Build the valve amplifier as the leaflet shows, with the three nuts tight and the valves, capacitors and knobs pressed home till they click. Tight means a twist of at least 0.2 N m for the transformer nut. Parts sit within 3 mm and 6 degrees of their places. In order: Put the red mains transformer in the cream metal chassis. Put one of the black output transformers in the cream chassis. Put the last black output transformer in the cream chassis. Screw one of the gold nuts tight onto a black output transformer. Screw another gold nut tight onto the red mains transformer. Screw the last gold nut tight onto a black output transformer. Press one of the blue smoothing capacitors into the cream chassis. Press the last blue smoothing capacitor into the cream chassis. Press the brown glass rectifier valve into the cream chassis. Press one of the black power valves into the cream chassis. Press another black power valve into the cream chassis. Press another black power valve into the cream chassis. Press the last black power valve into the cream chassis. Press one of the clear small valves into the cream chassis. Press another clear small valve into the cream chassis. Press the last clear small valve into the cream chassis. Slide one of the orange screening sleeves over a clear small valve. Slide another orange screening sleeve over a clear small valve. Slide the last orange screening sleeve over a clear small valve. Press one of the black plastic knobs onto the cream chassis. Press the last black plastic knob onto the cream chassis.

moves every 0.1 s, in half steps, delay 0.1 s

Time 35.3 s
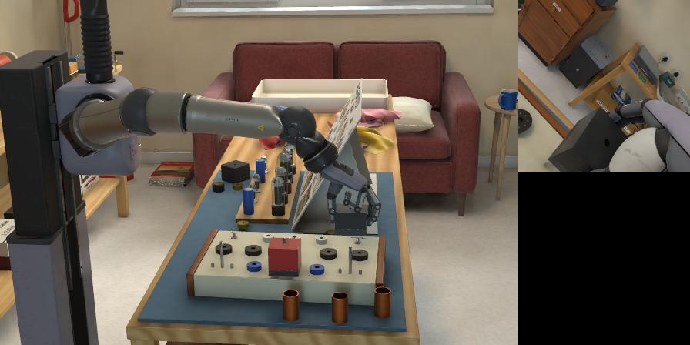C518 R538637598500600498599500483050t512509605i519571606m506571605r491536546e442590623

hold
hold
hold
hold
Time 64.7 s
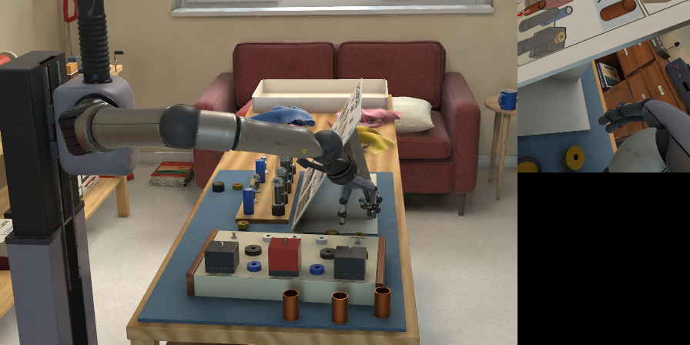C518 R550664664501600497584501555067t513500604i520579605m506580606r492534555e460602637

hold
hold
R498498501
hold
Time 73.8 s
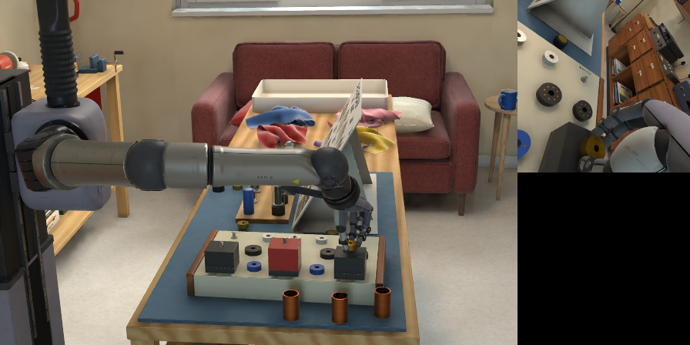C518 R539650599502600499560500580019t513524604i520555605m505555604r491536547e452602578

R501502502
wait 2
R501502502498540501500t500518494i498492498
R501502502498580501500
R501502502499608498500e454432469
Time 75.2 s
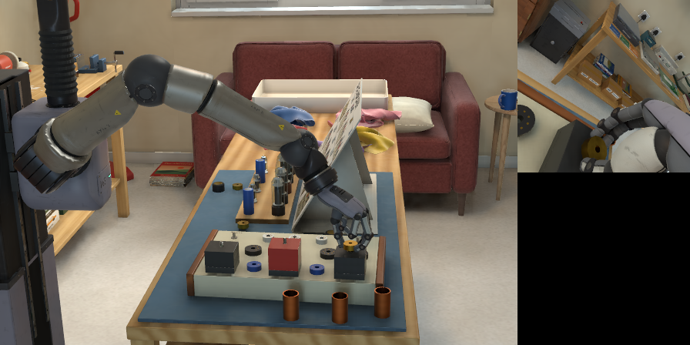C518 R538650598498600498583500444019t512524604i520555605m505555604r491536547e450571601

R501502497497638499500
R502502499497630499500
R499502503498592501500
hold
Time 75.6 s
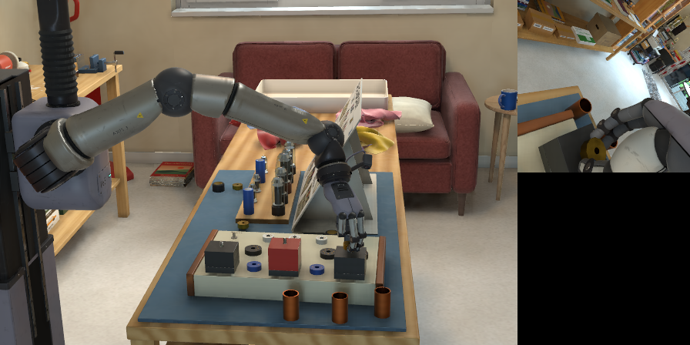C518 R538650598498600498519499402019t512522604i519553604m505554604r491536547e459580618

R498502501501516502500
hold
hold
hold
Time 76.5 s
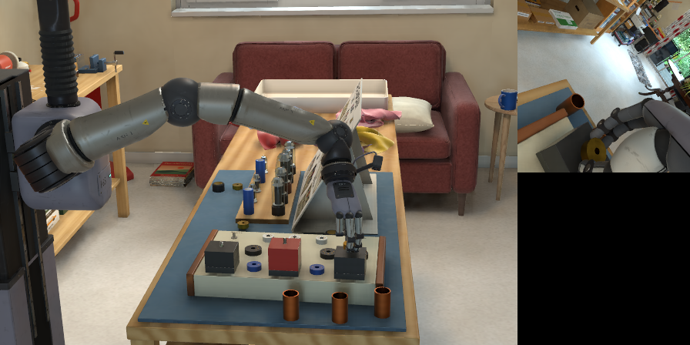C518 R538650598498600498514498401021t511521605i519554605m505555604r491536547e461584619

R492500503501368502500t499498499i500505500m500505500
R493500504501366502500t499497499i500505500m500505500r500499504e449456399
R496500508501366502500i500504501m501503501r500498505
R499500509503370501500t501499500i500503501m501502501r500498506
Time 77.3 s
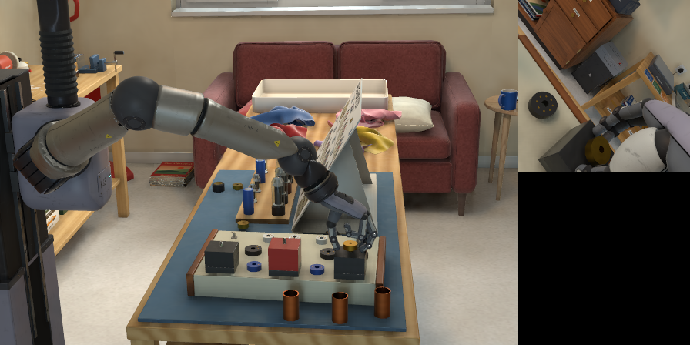C518 R538651599499600497600501503034t512516604i520562605m505562605r491534554e447579583

R499494498502382499500r500500501
R498496501504390499500
R496498501504424499500
hold
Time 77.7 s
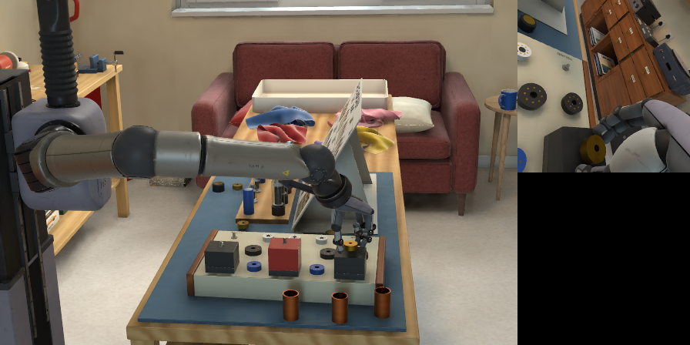C518 R539650599501600497576501565034t512516604i520563605m505563605r491534555e449597576

R497498503499488498500
hold
hold
R499498503500500500500
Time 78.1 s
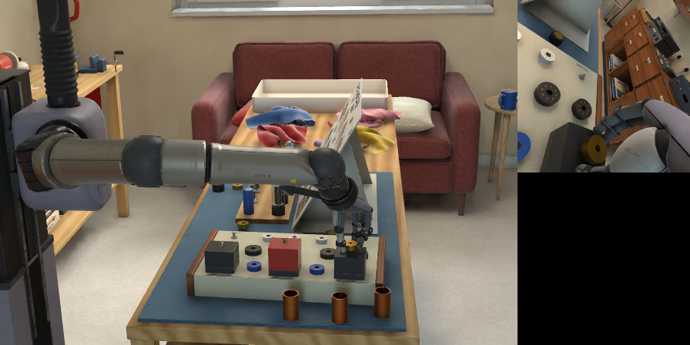C518 R539650599503600498564500577034t512516604i520563605m505563605r491534556e451600577

Rt500505500i500495500m500495500
R499496503500502500500
Ri500494500m500495500
R499496503500504500500t500503500i500494500m500495500
R499498503500516500500t500503500m500496500
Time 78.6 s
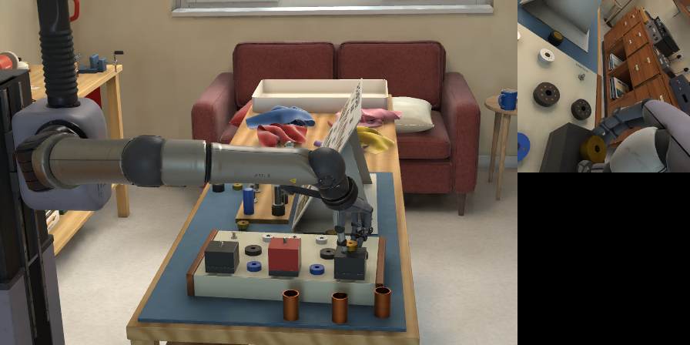C518 R539650599503600498564500577025t512520604i520558606m505558605r491534556e451600577

R498498501498552501500t500504500i500499500
R498498501498588501500t501508498i500495498m500496498r500500499e464440480
R496498501500608500500t503521493i499488496m499490496r500500498
R497498505501612497500t504530487i497481493m499485493r500500497
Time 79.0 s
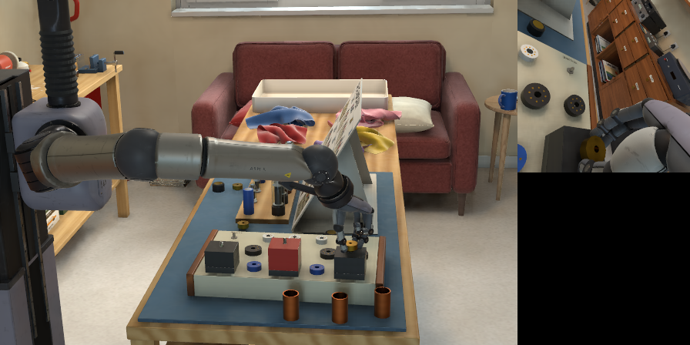C518 R539650599501600497581501558021t512522604i520556606m505555605r491534555e448595575

R498498507501612497500t505528488i497483494m499487494
R497498505499614498500t506527489i497483494r500500498e519388626
R499496503499618498500t508524491i498484495m500489496r500500498
R500496500497624499500t508521492i498486495m501490496r500500498
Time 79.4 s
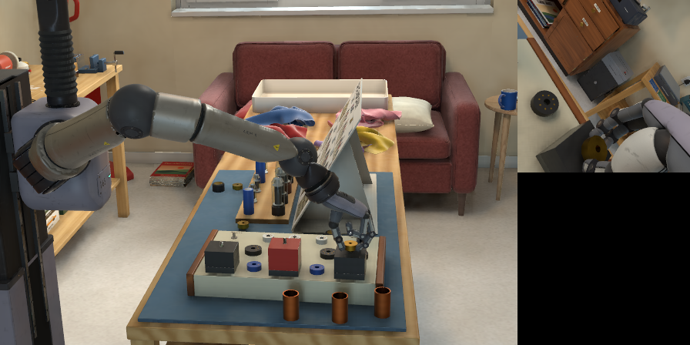C518 R538650598499600497600501495016t509524603i520554605m504553604r491534552e447577585

R500496500497630499500t508517494i498488496m501492497r500500498
R501496502497632499500t507513496i497490497m501494498r500500498
R501496504497632499500t505511497i498492498m500497499r500501498
R503496503497632499500t504511498i498493498m500499500r500501498
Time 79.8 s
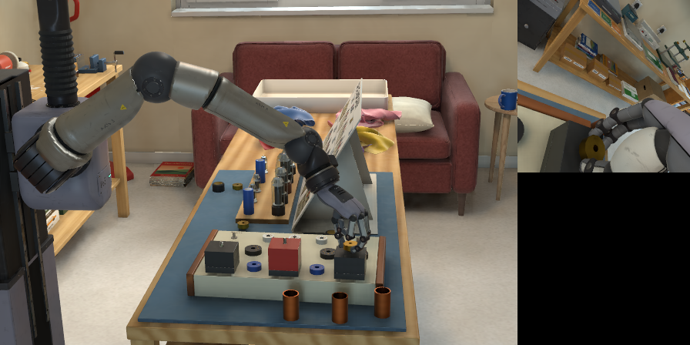C518 R538650597498600498570500428018t512522604i521554605m505552604r491534550e453571610

R502496506498612501500t504511498r500501498
R500496506500572500500i499495499
R500498506r500501499
Rt506511497
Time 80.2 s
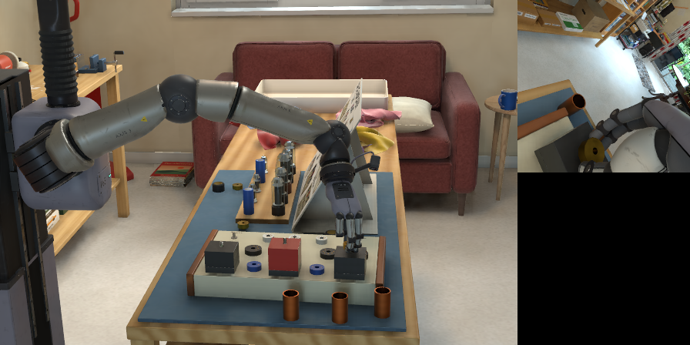C518 R537650598497600499510499401019t511521605i520553605m505552605r491535547e462585620

Rt506510498
Rt506509498i499495498m500499500
Rt503505499i499497499
R502498506500498500500t500501500i500499500m500499500
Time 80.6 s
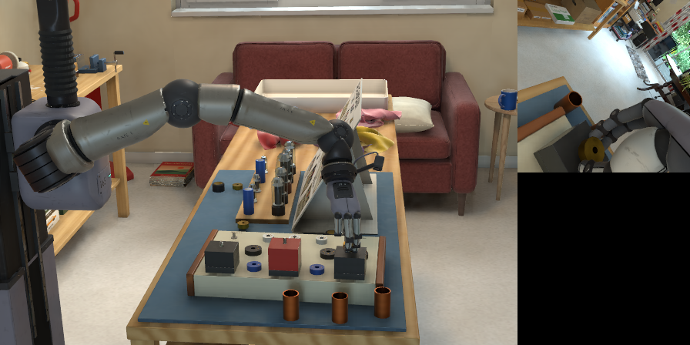C518 R537650598497600499506499400019t512521604i520553606m505553605r491536547e462586621

R502498506500476500500t500499500i500501500m500501500e490476489
R501498504501436502500t500498500i500503500m500503500
R501498504501398502500t500497500i500504500m500504500
R497498505501376502500t501494500i500509500m500508500r500499502
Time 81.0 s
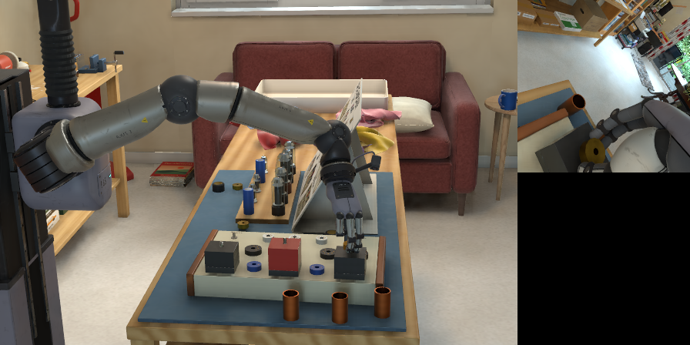C518 R538650598497600499519499402023t511519605i520555606m505554605r491536547e461582619

R496498506500368500500i500507500r500499504e447436417
R496498506502366499500t501497500r500498505
R496500506503368501500t501501500i500501500r500499505
R497500505502374499500t501502500r500499504
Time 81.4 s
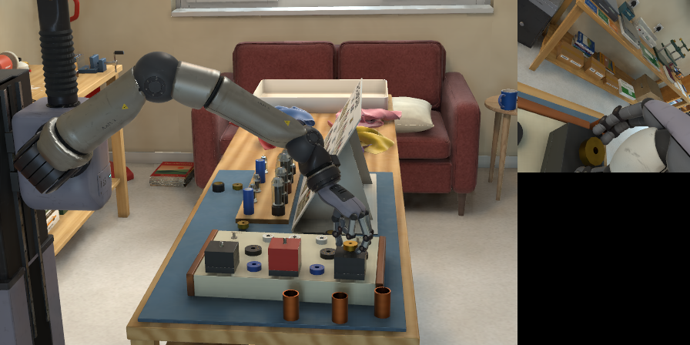C518 R538650598498600497581500442036t512514605i520563606m505562605r491534551e452570607

R499498504500380500500r500500503
R502496499499384498500
R501496496499386498500
R499496492502382499500
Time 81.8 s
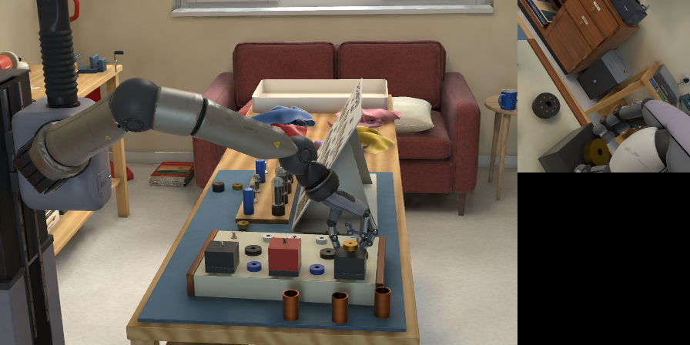C518 R539650600499600496599501511035t513515605i520563606m505562605r491534555e447580582

R498498494502380499500
R497498499504404499500
R497500503504444499500
R497500503502478499500
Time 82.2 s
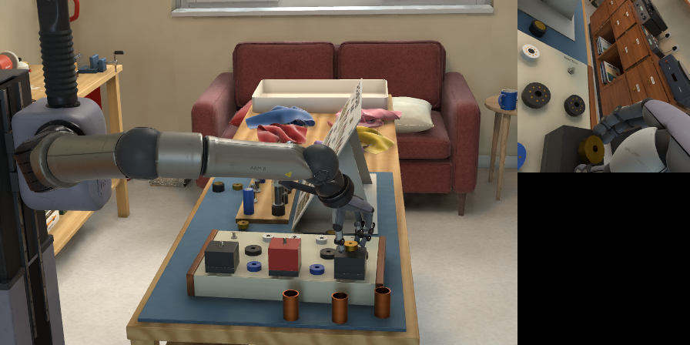C518 R539650599502600497571501571035t513516605i520563606m505562605r491534555e450597576

hold
R498498501
Rt500502500i500497500m500498500
Rt500505500i500493500m500495500
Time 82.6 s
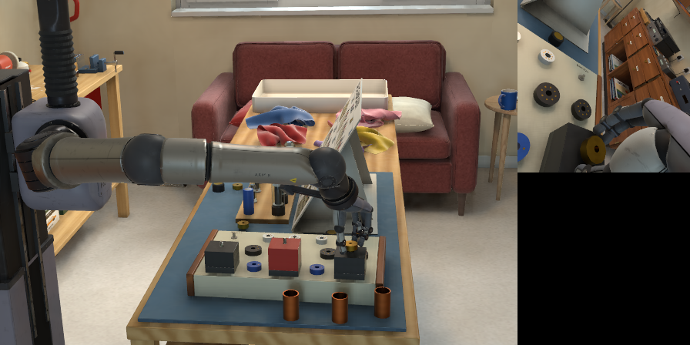C518 R539650599503600498563500577035t513516605i520563606m505562605r491534555e451599578

R499496503500502500500t500505500
Rt500505500i500493500m500495500
R499496503500504500500t500505500m500495500
R498498501498534501500i500497499m500498499
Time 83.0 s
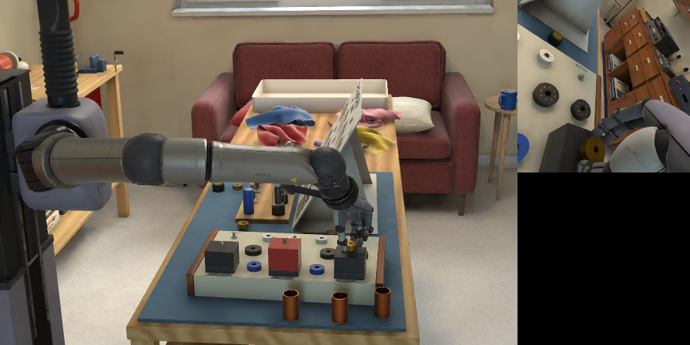C518 R539650599502600499564500577024t513520605i520556606m505557605r491534555e451599578

R498498501498574501500t501515496i499491497m500494497r500500499e465452476
R497498503497604499500t503525490i498486495m500490495r500500497
R497498505499614498500t504525490i498486495m500490496
R498498507501614497500t504522492i498485495
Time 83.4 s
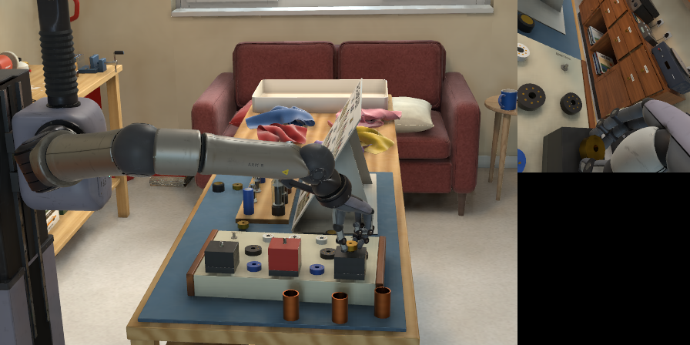C518 R539650598501600496586501551018t512524604i520555606m505554604r491534554e447592575

R498498507502614499500i498486496r500500498e512392606
R499498504499616498500t506520493i498487496m500492497r500500498
R499498503499622498500t507518495i497489497m500493498r500500498
R499496503497628499500t507514496i497491497m500494498r500500498e539474643
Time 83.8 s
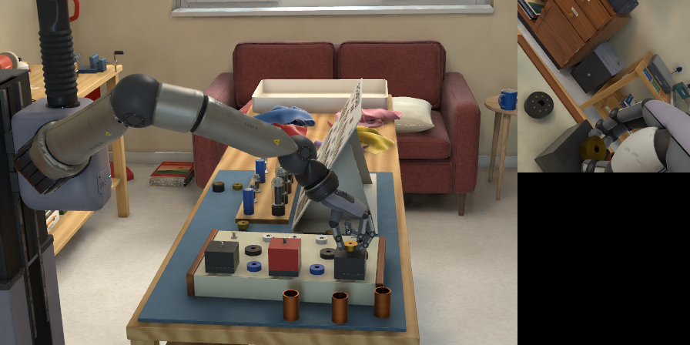C518 R538650598499600497599501485017t509524604i521553606m505554604r491534551e448574590

R499496503497632499500t507512497i498492498m500495499r500501498
R501496504497634499500t505510498i499492498m500497500r500501498
R501498504497634499500t504510498i499493498m500498500r500501498
R502498506499626498500t503509498i499495499m499500500
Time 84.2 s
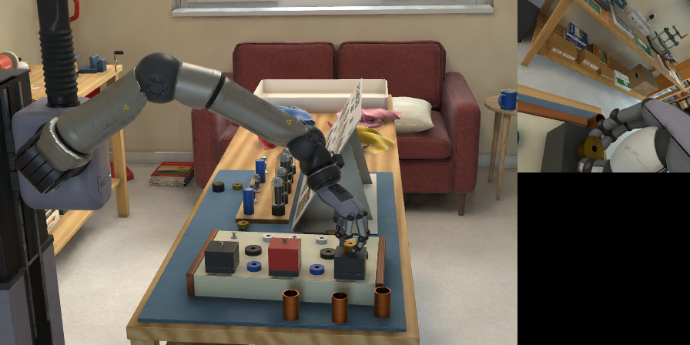C518 R537650597497600498561500421019t513522605i520553606m505552605r491535549e455572612

R501498508500588500500t503508498i499497499m500501500r500501499
R500498506500546500500t503507498r500500501
Rt503506499i499498499m500501500r500500502
Rt504509498i499497499m500499499r500499503
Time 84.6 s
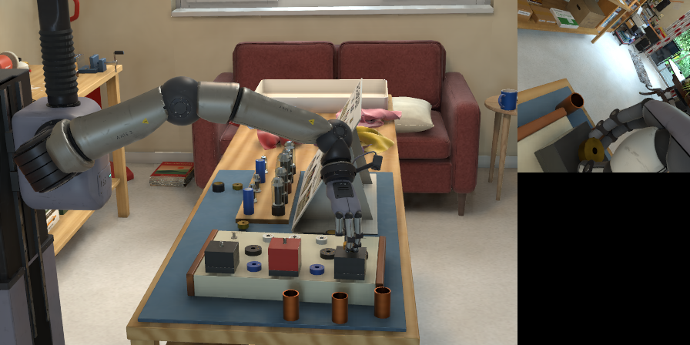C518 R537650598497600499508499400020t511521605i520553606m505554605r491536547e462585620

Rt505513497i499495499m500497499r500500501
Rt504512498
Rt501503500i500498500m500499500
R501498504501490502500t500498500i500501500m500501500
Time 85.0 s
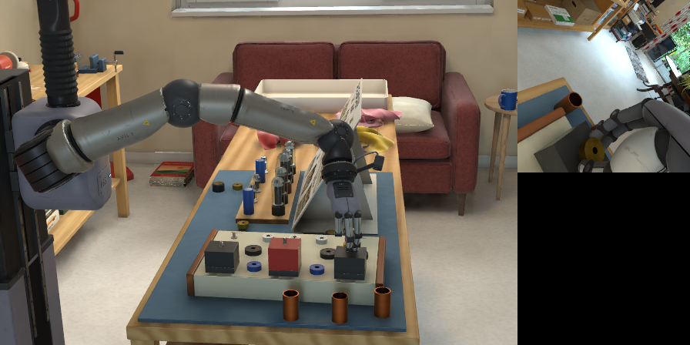C518 R537650598497600499506499400020t512521605i519554606m505553605r491535550e462586620

R501498502501454502500t500497500i500502500m500503500e478456480
R499500504501412502500t500497500i500504500m500504500
R496500506503382501500t501496500i500505500m500505500
R494498506503370501500t501495499i500507499m500506500r500499502
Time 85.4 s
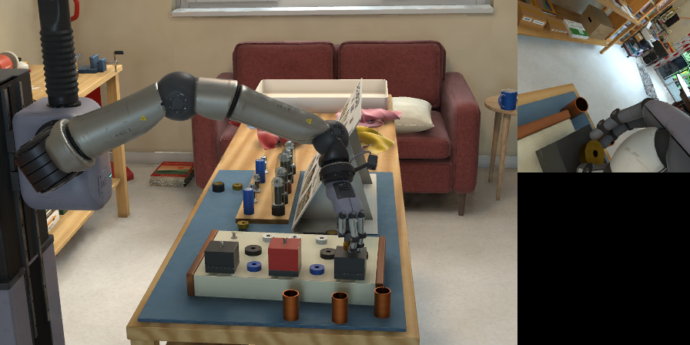C518 R538650597497600498528499404026t511517605i520556606m505556605r491535549e459580618

R496498506503368501500t501498499r500499504e450454401
R498500507502368499500t501501500r500499504
R500502506502372499500r500499504
R499500504502378499500m500501500e466568341
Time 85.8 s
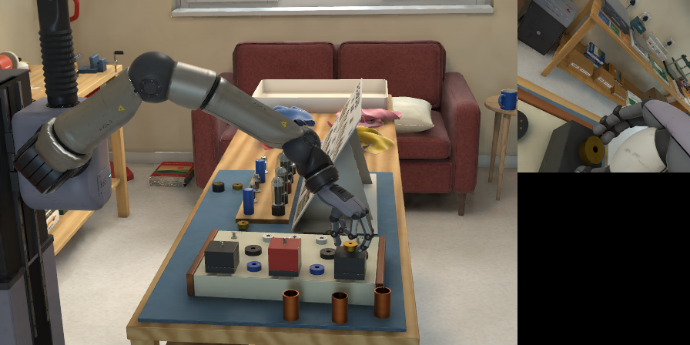C518 R538650598498600497587501452035t512515604i520562605m505562605r491534553e451570603

R501498502500384500500
R501496496499388498500
R500496494501388497500
R500496494502384499500
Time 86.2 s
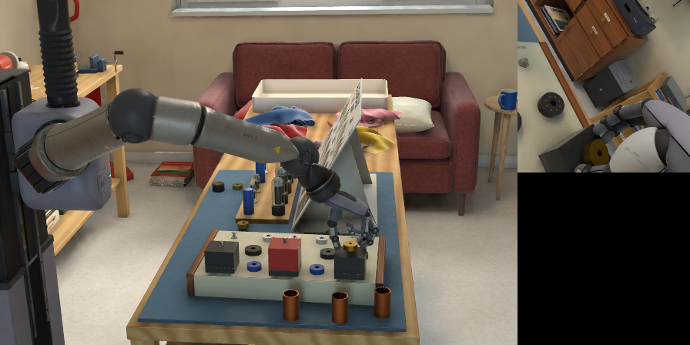C518 R539650599500600496598501521034t512516605i520563605m505563605r491533555e446583579

R499498496502390499500
R498500501504424499500
hold
R497498503
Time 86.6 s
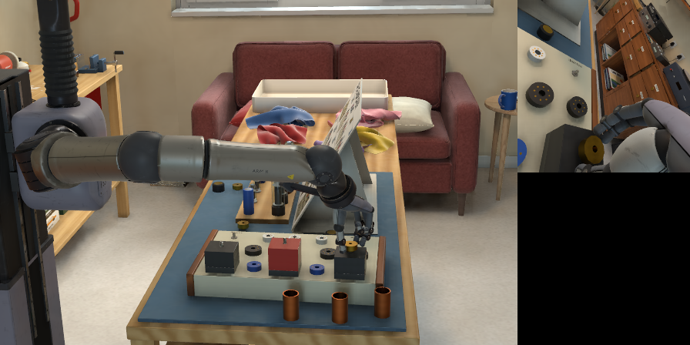C518 R539650599502600498567500574034t512516605i520563605m505563605r491533555e450598577

R496496501500498500500
R498498501
hold
hold
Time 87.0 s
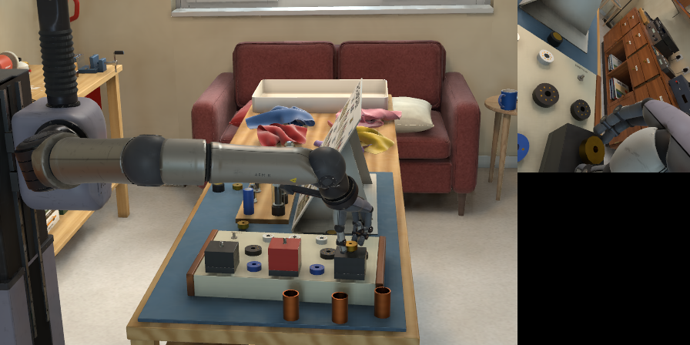C518 R539650599502600499564499577034t512516605i520563605m505563605r491533555e451599577

Rt500506500i500495500m500496500
R497500503498502501500i500491500
Rt500505500i500496500m500495500
R496498501500510500500t500505500i500496500m500495500
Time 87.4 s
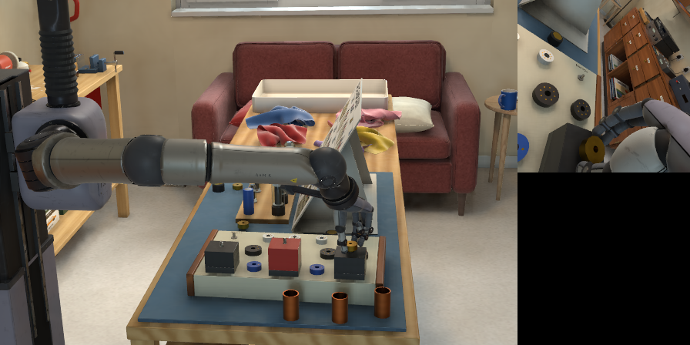C518 R539650599502600499564500577027t513520605i520558605m505560605r491533555e451599578

R498498501499544498500t500500499i500497500m500496500
R499498503499582498500t501506498i500498499m500499499e462448475
R497498503499608498500t502518495i499493498m500494498r500501498
R497496505499612498500t504529489i498487496m499489495r500500497
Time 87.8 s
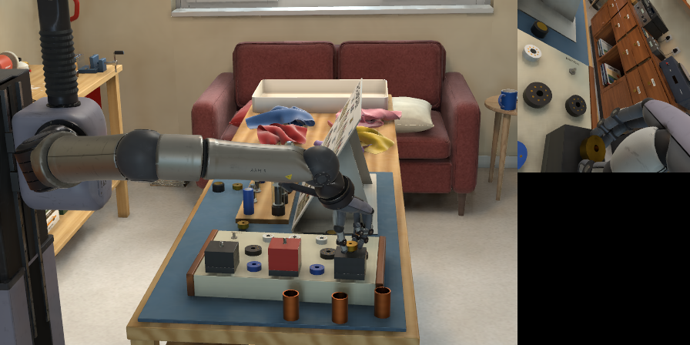C518 R539650599502600497579501561022t512521604i520556605m505556605r491533555e448595575

R498496507502612499500t506533485i498483494m499486494
R498498507502612499500r500500498e519384625
R499496504499616498500t507531486m500486494r500500498
R501494502497624499500t508528488m500487495r500500498
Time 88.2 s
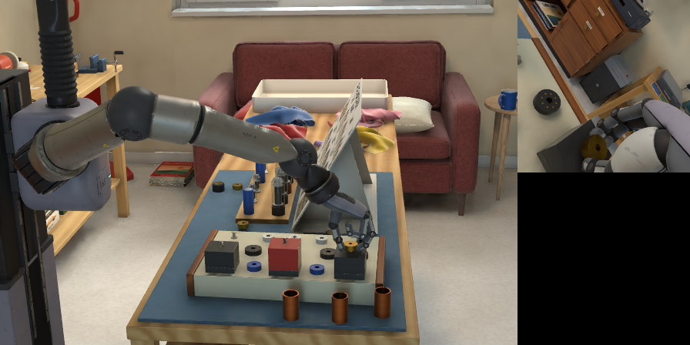C518 R538651598499600497600501499017t509525604i521555605m504555604r491534552e447577585

R501494502497630499500t508525490i497486495m500488495r500500498e540482651
R501494502497632497500t507522492i497488496m500491496r500500498
R501496502497632497500t506519494i498490497m500493497r500501498
R503496501497634499500t504517495i498491498m501495499r500501498
